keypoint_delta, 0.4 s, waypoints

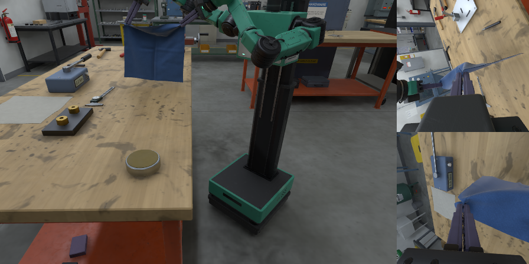R -311 101 1177, -52 83 -18, 85 53 -2, 2. L -67 108 1178, -74 54 40, 47 84 -25, 2. Camera 1280, 1 49 87, 100 -1 0

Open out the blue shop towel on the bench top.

R500501497504503500497498501 L499501498499497501503505499
